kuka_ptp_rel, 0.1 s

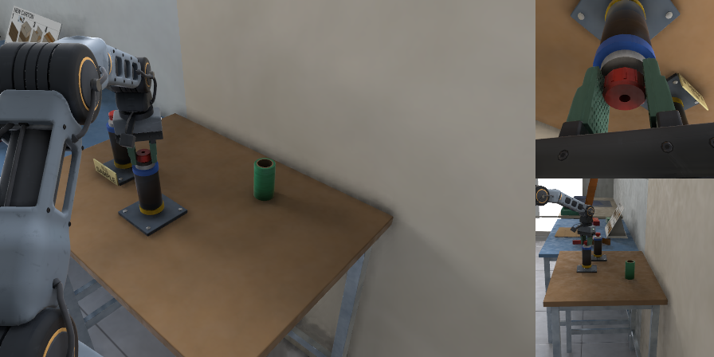R joints -31 47 68 0 65 168, 550 299 169, 0 0 -100, -69 72 0, 33. Torso joints 532. Base. Camera -12 -326 662, 72 39 -57, 49 -87 3

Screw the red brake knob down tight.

GRIP(47.5)
